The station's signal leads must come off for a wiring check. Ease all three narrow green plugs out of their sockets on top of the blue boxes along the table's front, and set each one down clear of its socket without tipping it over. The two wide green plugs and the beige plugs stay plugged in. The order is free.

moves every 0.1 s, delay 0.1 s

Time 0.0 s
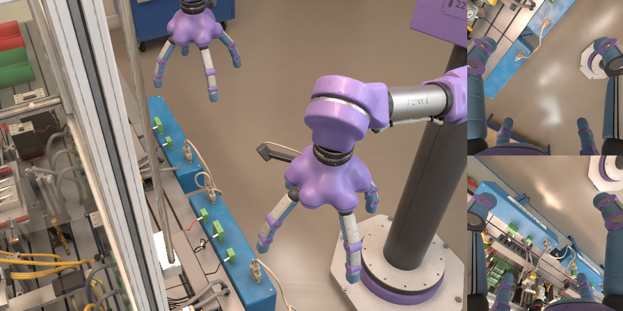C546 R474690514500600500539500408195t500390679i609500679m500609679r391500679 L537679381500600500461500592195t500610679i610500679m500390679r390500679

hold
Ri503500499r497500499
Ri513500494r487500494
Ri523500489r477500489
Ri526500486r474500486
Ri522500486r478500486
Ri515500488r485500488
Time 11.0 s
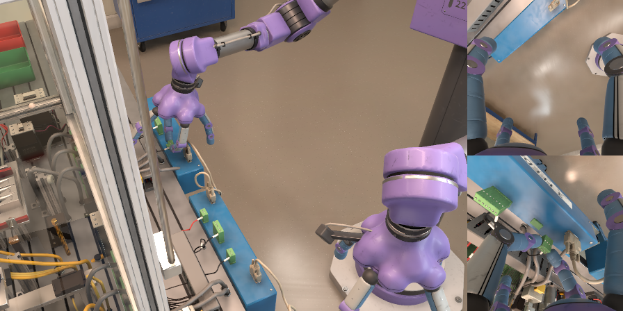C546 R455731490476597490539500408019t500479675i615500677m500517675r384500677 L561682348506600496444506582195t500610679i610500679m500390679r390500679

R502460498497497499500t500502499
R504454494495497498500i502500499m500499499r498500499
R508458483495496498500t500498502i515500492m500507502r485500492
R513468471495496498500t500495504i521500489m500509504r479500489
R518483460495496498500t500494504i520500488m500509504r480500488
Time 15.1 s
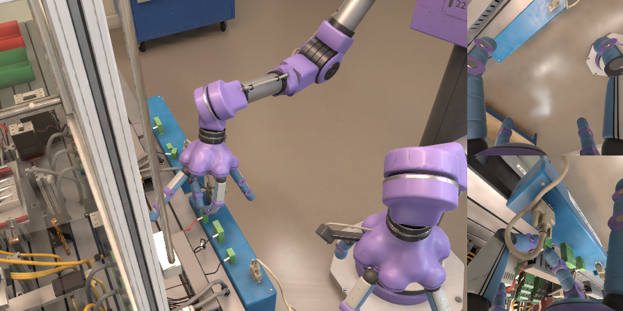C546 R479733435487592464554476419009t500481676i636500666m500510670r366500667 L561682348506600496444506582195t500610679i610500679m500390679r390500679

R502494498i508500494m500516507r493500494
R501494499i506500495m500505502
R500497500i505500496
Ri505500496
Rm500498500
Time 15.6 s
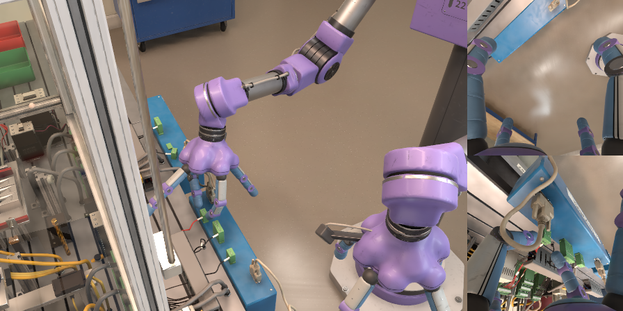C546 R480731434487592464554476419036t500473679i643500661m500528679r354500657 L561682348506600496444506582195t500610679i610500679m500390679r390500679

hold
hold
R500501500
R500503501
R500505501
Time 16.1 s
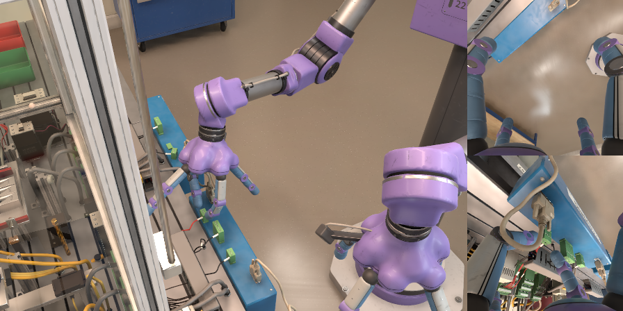C546 R480731434487592464554476419034t500473679i646500658m500526679r354500657 L561682348506600496444506582195t500610679i610500679m500390679r390500679

R500505501
R500505500
R500505500
R500506501
R500506501t500501500
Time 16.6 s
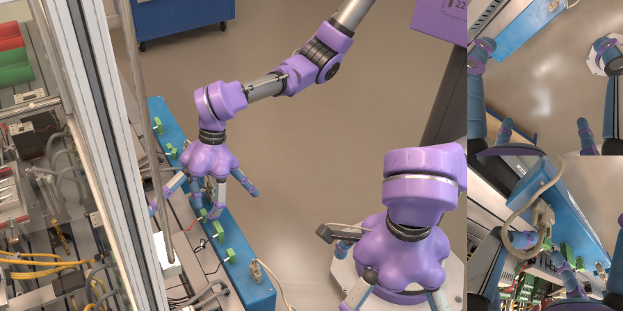C546 R480734434487592464554476419034t500473679i646500658m500526679r354500657 L561682348506600496444506582195t500610679i610500679m500390679r390500679

R500506501
R500505500t500501499
R500504500
R500504500m500501500
R500500500t500499500m500502500
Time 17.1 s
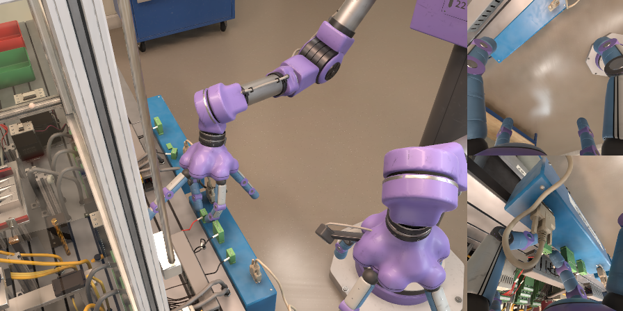C546 R480736435488592464554475419031t500474678i646500658m500525679r354500657 L561682348506600496444506582195t500610679i610500679m500390679r390500679

hold
Rm501503500
hold
Rm501504501
Rt500500501
R501500499t500501500m500501500
Rt500510495i497500502m500487494r504500504
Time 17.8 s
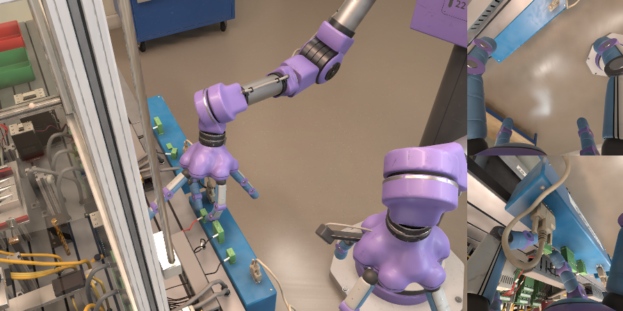C546 R480735435487592464554476419033t500473679i646500658m500525678r354500657 L561682348506600496444506582195t500610679i610500679m500390679r390500679

Rt500521488i494500505m500472484r506500505
Rt500528482i492500506m500462473r508500506
Ri492500506r508500506
Rt500521486i492500506r508500506
Ri492500505m501467476r508500505
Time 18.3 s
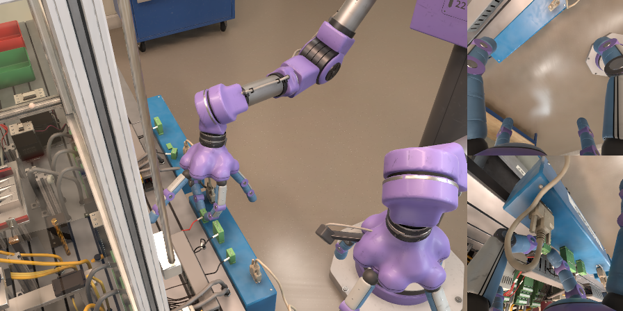C546 R480736434488592464554476419016t500483674i637500665m499518675r363500664 L561682348506600496444506582195t500610679i610500679m500390679r390500679

Ri492500505r508500505
R499500500t500520487i492500505r508500505
R499501501i492500505r508500505
Rt500519487i492500505r508500505
Ri491500504m500468477r508500504
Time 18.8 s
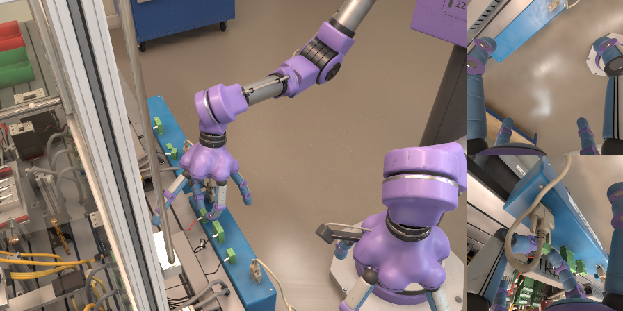C546 R480736434487592464554476419016t500483674i624500673m500519675r376500673 L561682348506600496444506582195t500610679i610500679m500390679r390500679

Rt500519488i492500504r508500504
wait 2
Rt500517489i498500501m500471480r502500501
Rt500511493m500478486r502500501
Rt500508496m500483491
Rt500505497m500487493
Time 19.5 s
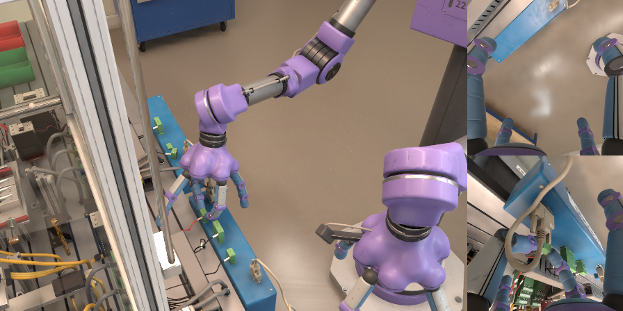C546 R480736434487592464554476419017t500483675i615500677m500519675r385500677 L561682348506600496444506582195t500610679i610500679m500390679r390500679

R499502500t500504499m500489495
R499503500t500503499m500491496
R499504501t500502499m500492496
Rt500502499m500492496r499500500
R499505501t500501500m500493497
hold
Rm500494497
Rt500501500
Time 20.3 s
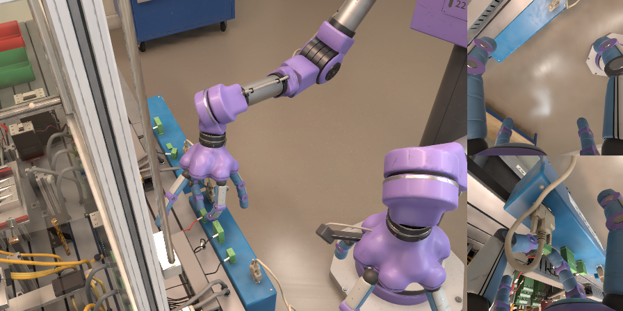C546 R480736434487592464554476419018t500482675i615500677m500520676r384500677 L561682348506600496444506582195t500610679i610500679m500390679r390500679

hold
Rm500494498
hold
Rt500499501m500496499
Rt500498501i503500498m500498499r497500498
R499503500i507500497m500499500r493500496
R500503500t500498501i511500495r490500494
R500502501t500498501i512500494m500500501r488500494
Rt500498501i511500494r489500494
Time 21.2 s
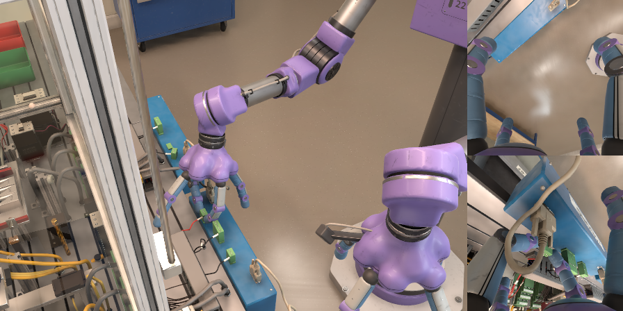C546 R479737434487592464554476419021t500480677i622500674m500521677r378500674 L561682348506600496444506582195t500610679i610500679m500390679r390500679

R500501500t500497502i516500489m501502501r484500489
R500500500t500497502i515500489m501502501r485500489
Ri512500490r487500490
Ri507500494r493500494
hold
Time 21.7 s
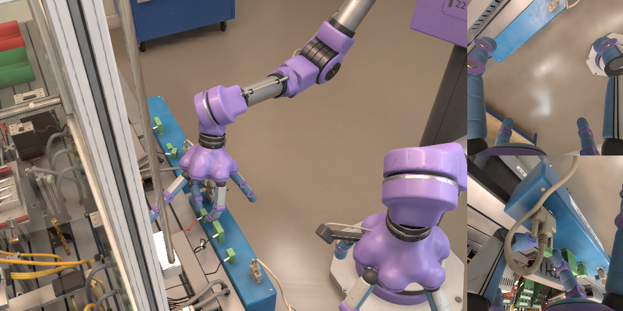C546 R479737435487592464554476419026t500477679i642500661m500523679r356500660 L561682348506600496444506582195t500610679i610500679m500390679r390500679

Rt500498502
Rt500504501m500496501
Rt500505500m500495500
Rt500506499m500494499
Rt500506500m500498499
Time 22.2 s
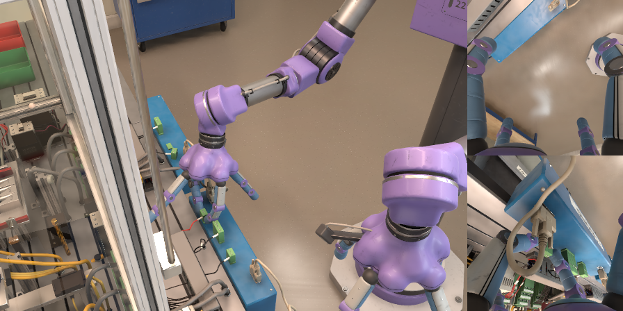C546 R479737435487592464554476419022t500480679i646500658m500522680r357500660 L561682348506600496444506582195t500610679i610500679m500390679r390500679

Rt500508496i498500501m500487493r498500498
Rt500519488i495500505m500470481r501500501
Rt500529479i492500506m500455467r505500504
Rt500530478i492500506m500454465r508500506
Ri492500506r509500506
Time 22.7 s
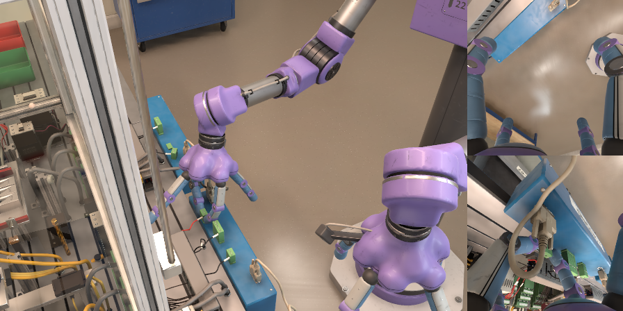C546 R479737435488593464554476419016t500485678i642500661m500520679r359500662 L561682348506600496444506582195t500610679i610500679m500390679r390500679

Rt500529479i492500506r508500506
Ri492500505r508500505
R501498500i492500505r508500505
Ri492500505r505500503
R500497499i492500505r506500503
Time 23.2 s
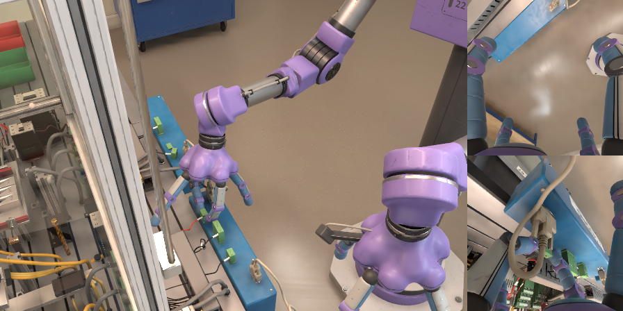C546 R479737435487593464554476419015t500485678i629500670m499519679r373500672 L561682348506600496444506582195t500610679i610500679m500390679r390500679

R500495499i491500505
R500494500
R500493500i495500502r505500502
R501496501
R500498500i497500501r505500502
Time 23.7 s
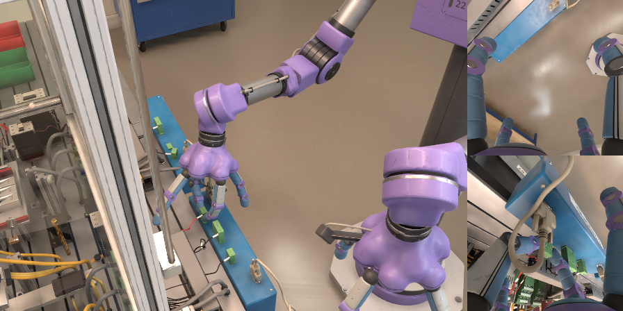C546 R479735434487592464554476419015t500485678i618500676m500519679r379500675 L561682348506600496444506582195t500610679i610500679m500390679r390500679

R500498500
R500498500
R501499500
hold
hold
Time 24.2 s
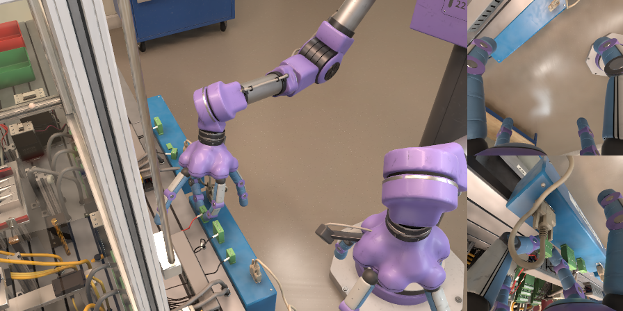C546 R479734434488592464554476419015t500485678i616500677m500519679r384500677 L561682348506600496444506582195t500610679i610500679m500390679r390500679

hold
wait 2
R498500500501500500500
R497500500503500500500
R495500501504500500500
R495501502505500500500
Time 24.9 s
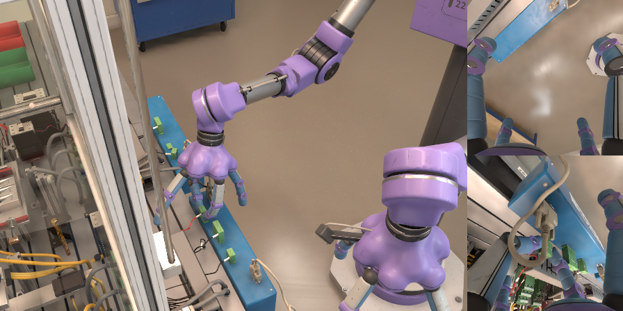C546 R479734435488593466554478419015t500485678i616500677m500519679r384500677 L561682348506600496444506582195t500610679i610500679m500390679r390500679

R493500501505500500500
R493501501505500499500
R492501501505500499500
R492502501505501500500
R493501500505501500500
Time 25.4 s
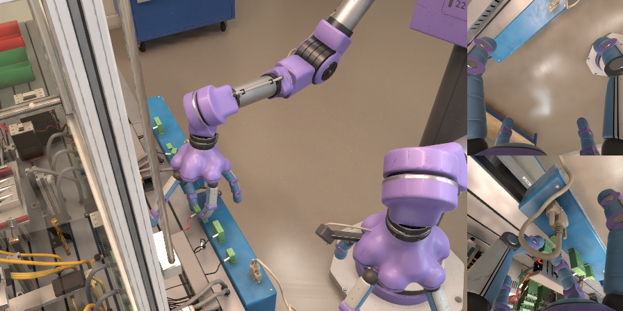C546 R474735436489596475554485417015t500485678i616500677m500519679r384500677 L561682348506600496444506582195t500610679i610500679m500390679r390500679

R495500501506500500500
R494500501506500500500
R493501501505500500500
R492504500505500500500
R493508500505500500500
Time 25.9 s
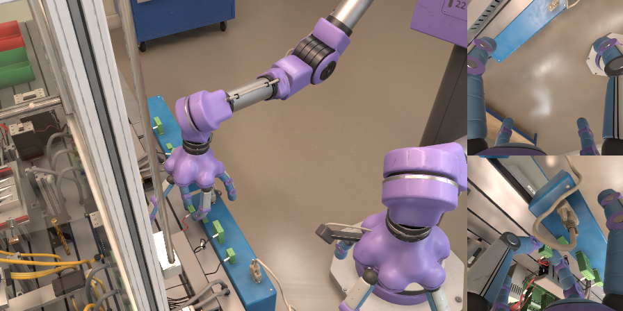C546 R471736436489598484554492416015t500485678i616500677m500519679r384500677 L561682348506600496444506582195t500610679i610500679m500390679r390500679

R495511499504500500500
R498513499503500500500
R502512500
R505510501
R504507501
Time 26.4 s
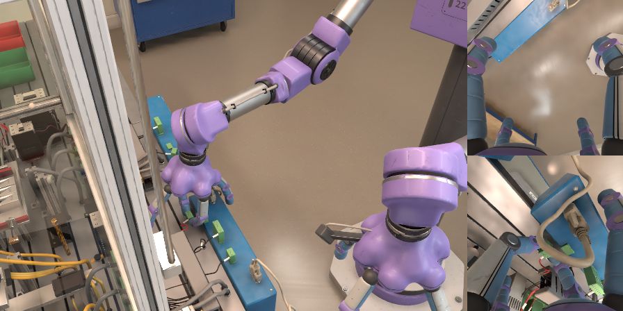C546 R470741436490599489554496416015t500485678i616500677m500519679r384500677 L561682348506600496444506582195t500610679i610500679m500390679r390500679

R501505500500500500500
R500504500
hold
Rm499457467
hold
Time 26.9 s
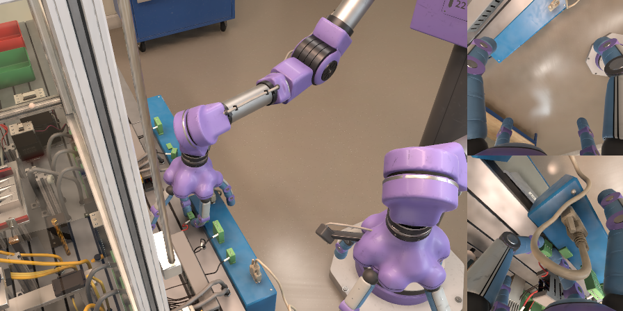C546 R471742436489599489554496416014t500484678i616500677m500518678r384500677 L561682348506600496444506582195t500610679i610500679m500390679r390500679

hold
R500500500
hold
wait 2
R500500500
hold
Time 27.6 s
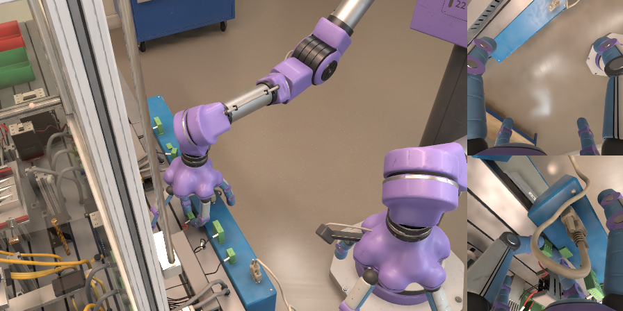C546 R471742436490599489554496416014t500484678i616500677m500518678r384500677 L561682348506600496444506582195t500610679i610500679m500390679r390500679

hold
hold
Rt500522485m500468479
Rt500507496m500490495
Rt500499500m500501500
Rt500497500m500503500
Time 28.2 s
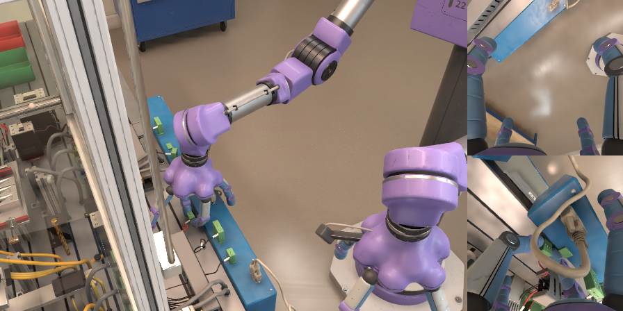C546 R471742436490599489554496416016t500482679i616500677m500518679r384500677 L561682348506600496444506582195t500610679i610500679m500390679r390500679

Rt500495500i502500499m500505500r498500499
Rt500491500i515500492m500508500r485500492
Rt500493500i517500491r483500491
Ri517500490m500504500r483500490
Rt500499500i515500489r485500489
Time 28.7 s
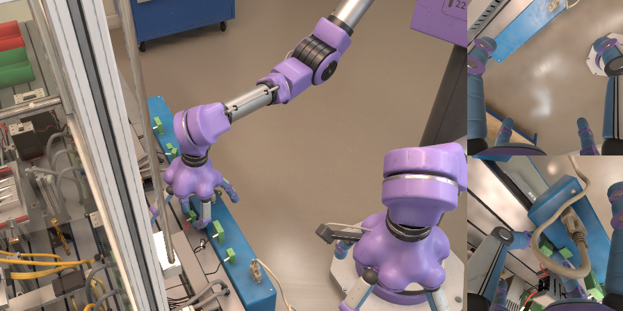C546 R471742436490599489554496416034t500473679i629500670m500527679r370500670 L561682348506600496444506582195t500610679i610500679m500390679r390500679

Ri513500490r487500490
Ri510500492
Rr495500496
R500499500i503500498r498500498
R501495500
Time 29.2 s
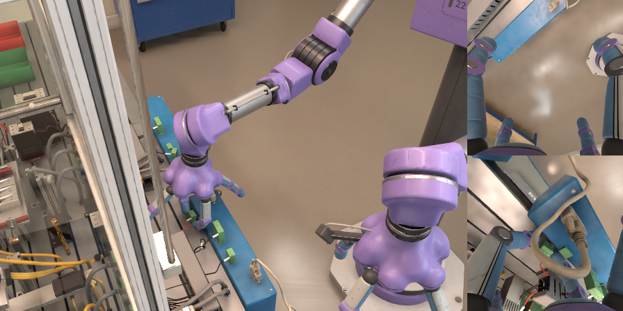C546 R471742436490599489554496416034t500473679i645500658m500527679r355500658 L561682348506600496444506582195t500610679i610500679m500390679r390500679

R501491500
R501487500
R500484500500500501500
R500477499501501502500
R501470498501503503500
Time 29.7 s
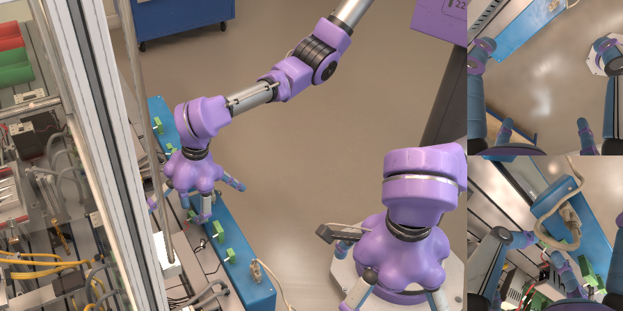C546 R471735436488599489553497415034t500473679i646500658m500527679r354500658 L561682348506600496444506582195t500610679i610500679m500390679r390500679

R503461494501503505500
R509460489502504506500
R519470477502505506500
R528484466502505506500
R532495459502504507500
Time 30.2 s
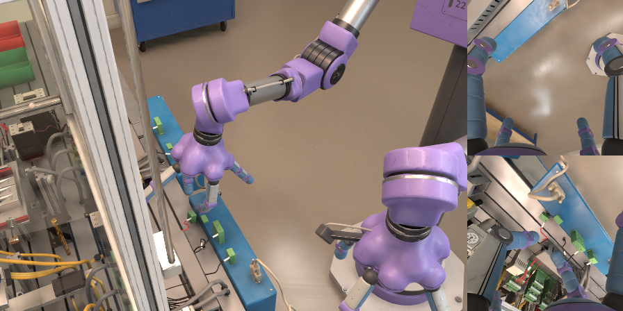C546 R476719430478597492547503412034t500473679i646500658m500527679r354500658 L561682348506600496444506582195t500610679i610500679m500390679r390500679

R533499456502504507500
R532501457502504507500
R529502461501504506500
R524508469501503505500
R517513477501502504500
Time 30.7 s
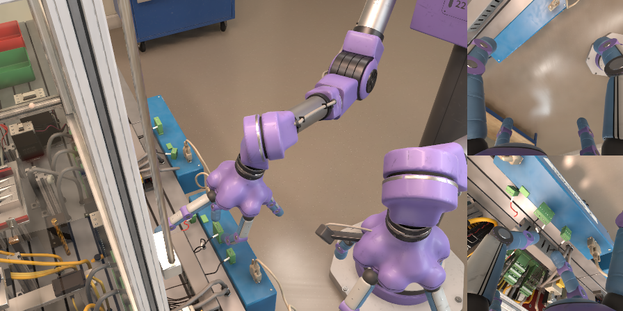C546 R492719409467594497540511409035t500473679i646500658m500527679r354500658 L561682348506600496444506582195t500610679i610500679m500390679r390500679

R511516487
R506515495
R502510499
hold
hold
